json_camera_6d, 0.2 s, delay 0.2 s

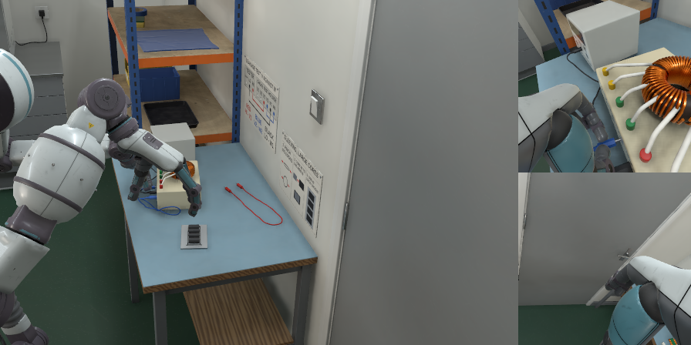R -208 58 1272, -4 88 48, 97 15 -19, 119, tips 21 -14 152, 30 130 154, 6 130 154. L -417 63 2218, 30 90 32, 17 28 -95, 0, tips 24 -41 133, 28 -67 136, 9 -56 79. Base. Camera 1974, 4 -88 -48
{"right": {"position": [-0.208, 0.058, 1.272], "rotation": [0.243, -0.459, 0.854, 0.969, 0.152, -0.194], "gripper": 0.119, "thumb": [0.021, -0.014, 0.152], "index": [0.030, 0.130, 0.154], "middle": [0.006, 0.130, 0.154]}, "left": {"position": [-0.417, 0.063, 2.218], "rotation": [0.940, -0.333, 0.072, 0.171, 0.279, -0.945], "gripper": 0.000, "thumb": [0.024, -0.041, 0.133], "index": [0.028, -0.067, 0.136], "middle": [0.009, -0.056, 0.079]}, "base": [0.000, 0.000, 0.000]}

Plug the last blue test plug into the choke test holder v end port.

{"right": {"position": [-0.207, 0.058, 1.272], "rotation": [0.243, -0.459, 0.854, 0.969, 0.152, -0.194], "gripper": 0.119, "thumb": [0.021, -0.013, 0.152], "index": [0.030, 0.130, 0.154], "middle": [0.006, 0.130, 0.155]}, "left": {"position": [-0.414, 0.062, 2.218], "rotation": [0.934, -0.326, 0.146, 0.242, 0.274, -0.931], "gripper": 0.000, "thumb": [0.027, -0.063, 0.121], "index": [0.032, -0.048, 0.123], "middle": [0.009, -0.056, 0.079]}, "base": [0.000, 0.000, 0.000]}
